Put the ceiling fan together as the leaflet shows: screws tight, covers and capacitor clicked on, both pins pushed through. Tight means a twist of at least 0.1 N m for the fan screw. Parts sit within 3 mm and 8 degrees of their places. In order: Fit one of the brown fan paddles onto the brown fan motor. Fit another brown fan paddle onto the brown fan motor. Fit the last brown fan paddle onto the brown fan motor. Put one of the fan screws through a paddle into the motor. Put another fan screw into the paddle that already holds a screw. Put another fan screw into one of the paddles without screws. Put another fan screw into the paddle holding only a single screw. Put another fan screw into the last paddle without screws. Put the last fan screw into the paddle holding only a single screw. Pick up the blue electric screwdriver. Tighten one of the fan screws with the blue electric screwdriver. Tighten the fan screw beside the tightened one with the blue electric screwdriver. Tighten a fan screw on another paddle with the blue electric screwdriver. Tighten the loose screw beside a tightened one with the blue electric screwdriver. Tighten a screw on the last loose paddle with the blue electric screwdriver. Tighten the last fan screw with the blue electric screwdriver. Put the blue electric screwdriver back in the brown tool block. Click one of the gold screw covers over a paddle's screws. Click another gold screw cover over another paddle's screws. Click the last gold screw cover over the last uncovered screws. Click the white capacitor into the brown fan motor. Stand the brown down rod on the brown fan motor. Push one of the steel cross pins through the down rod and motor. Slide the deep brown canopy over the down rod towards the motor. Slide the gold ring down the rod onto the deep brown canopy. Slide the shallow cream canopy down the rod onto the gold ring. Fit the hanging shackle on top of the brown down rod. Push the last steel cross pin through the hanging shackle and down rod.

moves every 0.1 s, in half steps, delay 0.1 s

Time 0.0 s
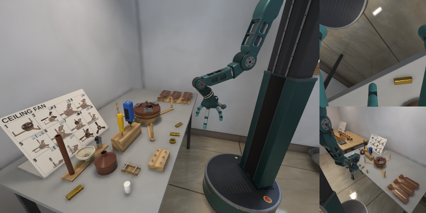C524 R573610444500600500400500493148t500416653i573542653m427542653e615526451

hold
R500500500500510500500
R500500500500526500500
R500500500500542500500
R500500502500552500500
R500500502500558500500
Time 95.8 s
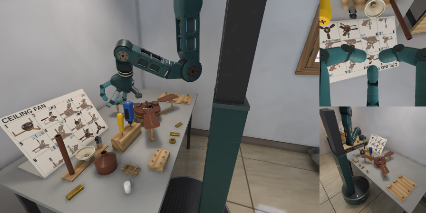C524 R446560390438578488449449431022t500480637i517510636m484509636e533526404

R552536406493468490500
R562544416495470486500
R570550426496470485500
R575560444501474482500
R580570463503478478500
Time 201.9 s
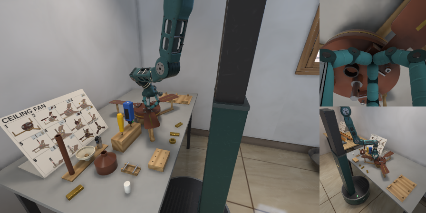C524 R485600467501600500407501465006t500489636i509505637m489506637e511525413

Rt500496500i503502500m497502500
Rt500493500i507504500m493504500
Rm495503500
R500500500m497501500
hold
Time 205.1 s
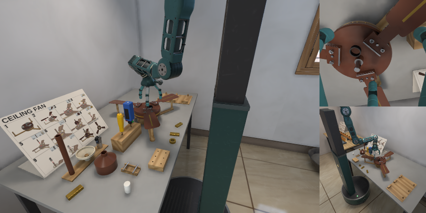C524 R484578466500600500412500452129t500428653i564537653m437536653e514526410

R474440462497442500500t500505500i491495500m509495500
R469456455497436500500t500504500i491495500m510494500
R467466455500436500500t500505500i491495500m510494500
R465476453500436500500t500507500i491495500m510494500
R463482453498436501500t500508500i491495500m510494500
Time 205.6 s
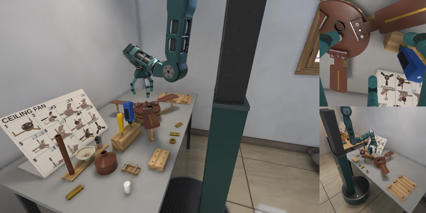C524 R476567455501600500450501413102t500437653i551529653m451528653e519527403

R460488453498436501500t500508500i490494500m510494500
R460492453498436501500t500508500i490494500m504498500
R461494451500436503500t500508500i496498500m504497500
R464494452500436503500t500508500i496498500
R465496453498438501500t500509500
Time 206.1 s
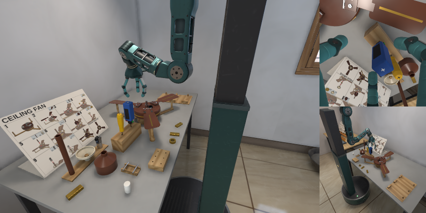C524 R466564442501600500507500400079t500449653i540523653m460523653e525527400

R467500455498438501500t500505499i489494498m510494498
R469504461498438501500t500501500i499499500m501500500
R472510469498442501500t500501500i501501500
R481518482498454501500
R491524492500470503500
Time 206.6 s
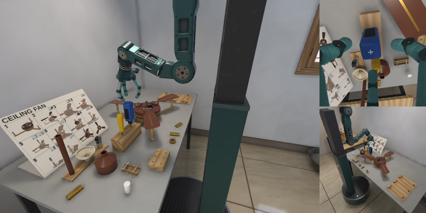C524 R458566433501600500556499417071t500455653i537522653m462522653e528527399

R498516497500486503500
R500506500
R500500500500500500500
hold
hold
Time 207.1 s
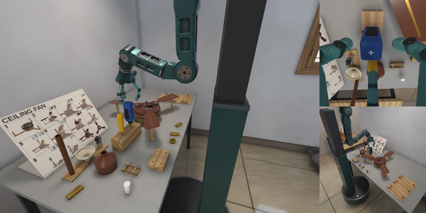C524 R458568433500600500561500421072t500455653i538522653m462522653e529526398

Rm510495500
hold
hold
hold
hold
hold
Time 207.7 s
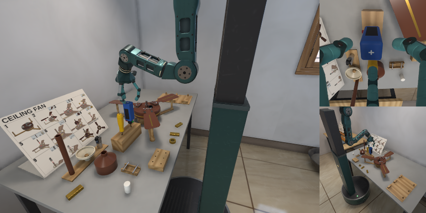C524 R458568433500600500561500420064t500455653i538522653m471517653e529526398

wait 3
R496526498
R493550498500502500500
R496564498
R498566501
R502564499
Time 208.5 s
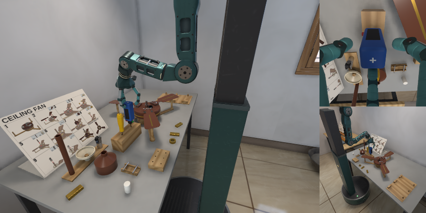C524 R457578432500600500560500420064t500455653i538522653m471516653e530526398

R502558499
R500548500
R498542501
R500534500
R502528499
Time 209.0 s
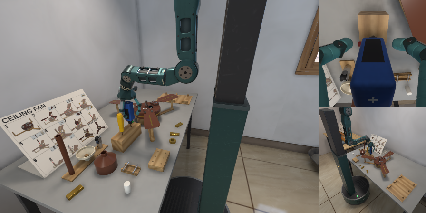C524 R457592432500600500560500420064t500455653i538522653m471516653e530526398

R502518499
hold
hold
hold
Rt500506500i496497500m505497500
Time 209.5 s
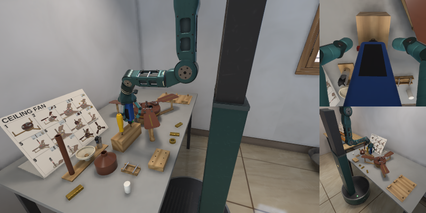C524 R457595432500600500560500420064t500455653i538522653m471516653e530526398

hold
Rt500506500i496497500m505497500
Rt500506500i495497500m505497500
Rt500506500i495497500m505497500
Rt500506500i495497500m501500500
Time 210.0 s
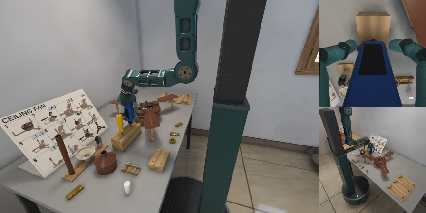C524 R457595432500600500560500420049t500465653i532518653m477513653e530526398

Rt500506500i495497500m500500499
Rt500506500i495497500
Rt500502499i499499499m502499499
Rt500511496i487493495m515491494
Rt500521491i475486487m527485485
Rt500528487i466481481m533481478
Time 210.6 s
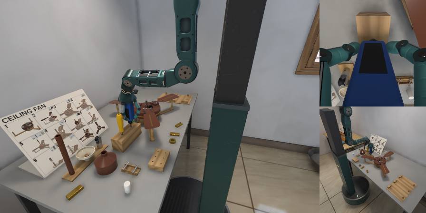C524 R457595432500600500560500420040t500470652i527516652m479512652e530526398

hold
Rm531482479
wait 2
Rm505497501
Rm507496501
Rm507496501
Rm509495500
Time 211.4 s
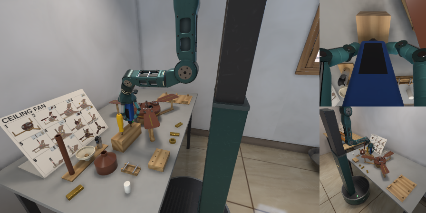C524 R457595432500600500560500420040t500471652i526515652m479512654e530526398

Rm512493497
hold
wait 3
R500478503
R500458503
R500444503
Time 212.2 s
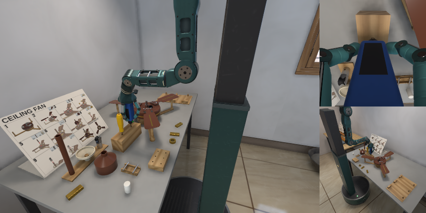C524 R457593432500600499560500420039t500471652i527515652m479512656e530526398

R501442502
R501442502
R500440500
R498434501500506500500
R497430510500512500500
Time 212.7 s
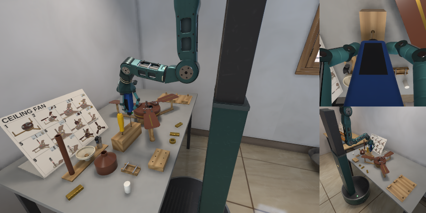C524 R457578432500600500560500420039t500471652i527515652m479512656e530526398

R498440531500532500500
R502454556502552499500
R502466576502562499500
R504472586500564500500
R505474594500564500500
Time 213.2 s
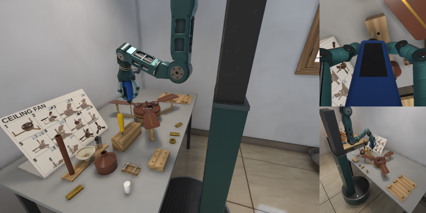C524 R457565445499600500525500403039t500471652i527515652m479512656e518527403

R504476596499564498500
R501478592500564497500
R499480586502566499500
R499482586502564499500
R501484589502564499500
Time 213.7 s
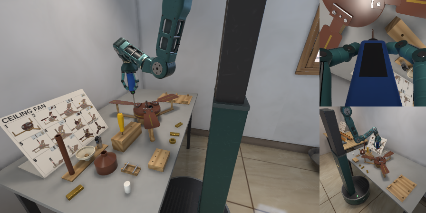C524 R458560469500600500467499406039t500471652i527515652m479512656e501522417

R504490582502562499500
R505500566502558499500
R502512543502544499500
R501520522500528500500
R500514507500514500500
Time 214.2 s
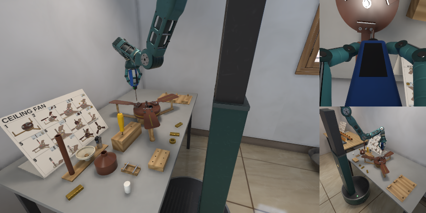C524 R459561486500600500427500432039t500471652i526515652m479512656e492516429

hold
hold
hold
R499506498502498503500
R496512498503500508500
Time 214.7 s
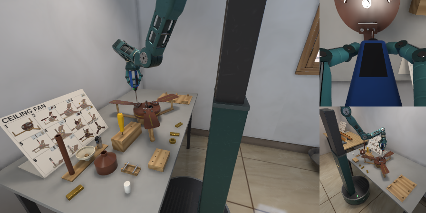C524 R459562486500600500424500435039t500471652i527515652m479512656e492516429

R498514497503500508500
R500510500
R500510500
R500510500
R500512500
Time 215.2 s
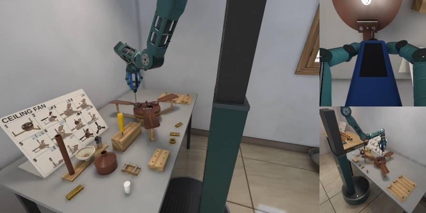C524 R458566486496600502424498435039t500471652i526515652m479512656e494517428

R501516502
R500518500
R500518500
R500518500
R500520500
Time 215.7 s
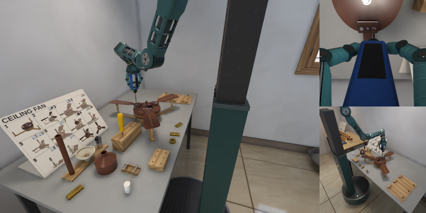C524 R458566486496600502424498435039t500471652i526515651m479512656e494517428

hold
hold
R500520497
hold
hold
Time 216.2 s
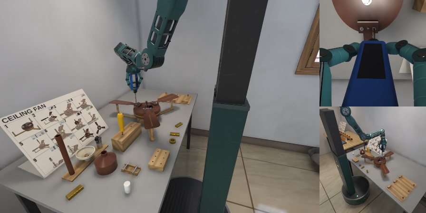C524 R458567486496600502424498435039t500471652i526515651m479512656e494517428

R499520498
hold
R499520496
R500520497
hold
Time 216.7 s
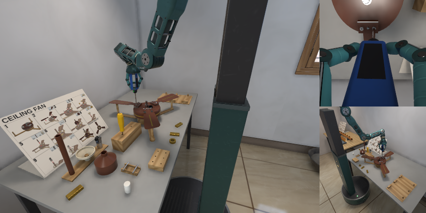C524 R458567486496600502424498435039t500471652i526515651m479512656e494517428

hold
R500520497
R500522497
hold
R498520497
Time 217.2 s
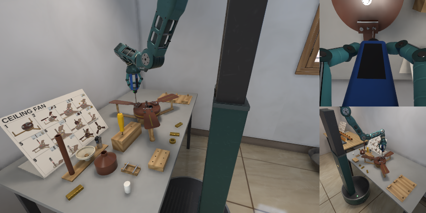C524 R458567486496600503424498435039t500471652i526515651m479512656e494517428

R498520497
hold
R500520497
hold
hold
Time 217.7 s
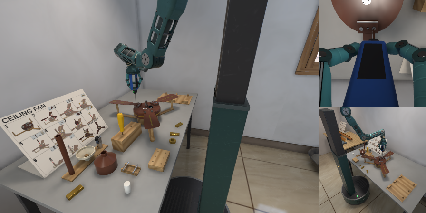C524 R458567486496600503424499435039t500471652i526515651m479512656e494517428

R500520497
hold
hold
hold
hold
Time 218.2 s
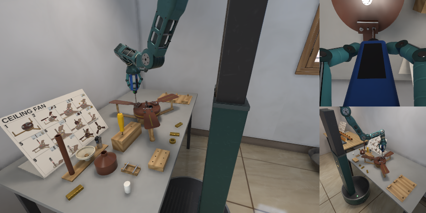C524 R458568486496600502425499434039t500471652i527516651m479512656e494517428

R499506496
R499494496
R499484498
R500472500
R495464504502510506500
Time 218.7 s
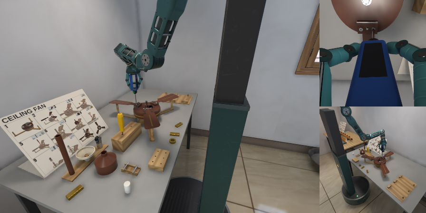C524 R458567486496600501425498433039t500472652i527516652m479512656e494517428

R488458507505518514500
R475458516509532526500
R468474521509544533500
R466500525507550537500
R462502533507552540500
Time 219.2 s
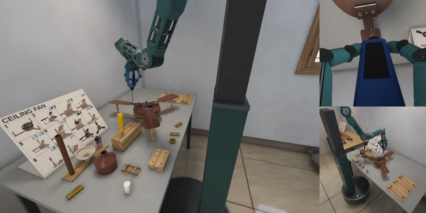C524 R452561490478597510413485453039t500473652i529516653m479512656e494516430

R466498535506554538500
R473494535503556538500
R483490535502556536500
R489488533501556534500
R493486535499558533500
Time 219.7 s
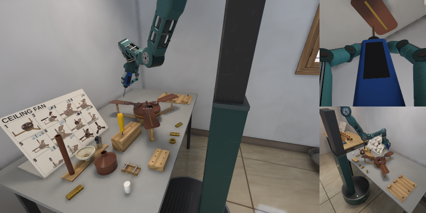C524 R444560500457585531411455497039t500473652i529516653m479512656e495516433

R496486535498558531500
R501488532495558531500
R507492527494558529500
R512492523491560529500
R517492522490560527500
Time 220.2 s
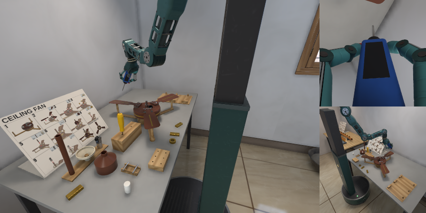C524 R444557509457574552437434541039t500473652i528516653m479512656e497515435

R518494521486560525500
R519498518485560524500
R522502513484560522500
R525506507481560522500
R526506501480558520500
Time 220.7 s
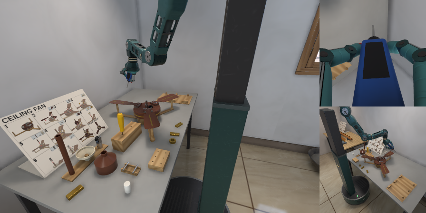C524 R449557514473573562484433572039t500473652i528516653m479512656e498515437

R529506499479560518500
R528508494476560518500
R527510490473558517500
R524510485472556516500
R520510480471556514500
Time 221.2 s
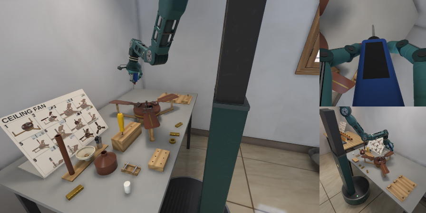C524 R457560513493584554535451580039t500473652i528516653m479512656e500514439

R518508474468556514500
R517506470467556512500
R517504465464554512500
R514502462463554510500
R509498458460552510500
